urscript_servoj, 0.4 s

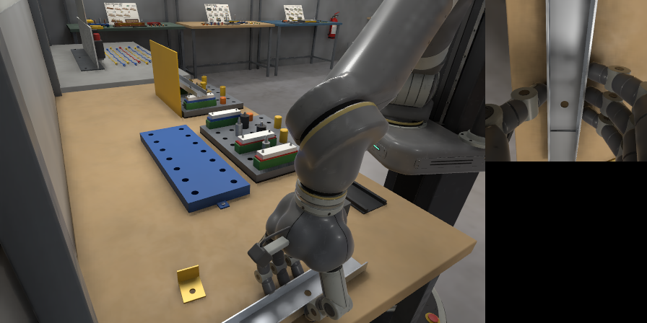R joints -60 42 -17 84 -8 67 86, 480 462 884, 1 -4 -100, 45 -89 4, 40, tips 0 -33 175, 30 31 178, 0 31 177, -30 31 177. Torso joints 698. Base. Camera 614 757 1282, -12 -87 -48, -99 12 3
servoj([-1.0418, 0.7302, -0.2886, 1.4621, -0.1326, 1.1681, 1.4987])
rq_move(187)
set_thumb([0.000, -0.033, 0.175])
set_index([0.030, 0.031, 0.178])
set_middle([0.000, 0.031, 0.177])
set_ring([-0.030, 0.031, 0.177])
set_torso([0.698])
set_base([0.000, 0.000, 0.0000])

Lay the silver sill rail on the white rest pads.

servoj([-1.0453, 0.6811, -0.2999, 1.4557, -0.1671, 1.2343, 1.4778])
rq_move(216)
set_thumb([0.000, -0.010, 0.168])
set_index([0.030, 0.018, 0.175])
set_middle([0.000, 0.018, 0.175])
set_ring([-0.030, 0.018, 0.175])
